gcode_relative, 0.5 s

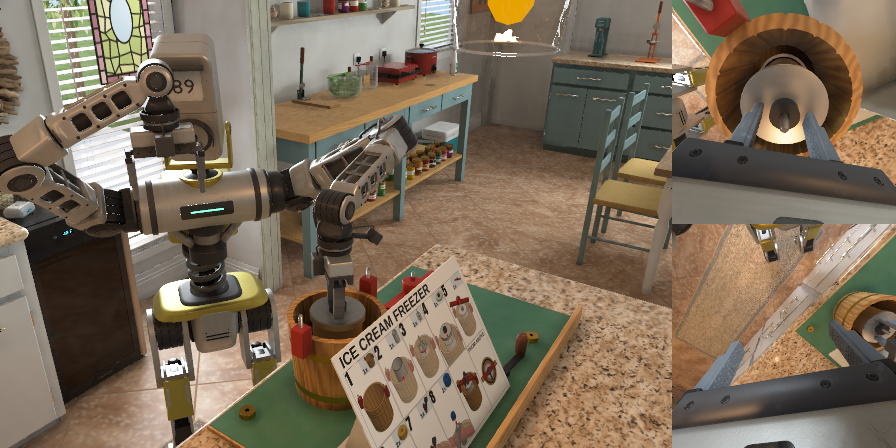R 267 -82 427, 0 0 -100, 0 100 0, 110. L 423 199 204, 0 0 -100, 99 -13 0, 52. Base. Camera 1357 -123 824, -86 30 -41, 33 94 0

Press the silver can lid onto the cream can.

T2 G91 G1 X0.0 Y1.0 Z2.7 A0.0 B0.0 C0.0 S55.1
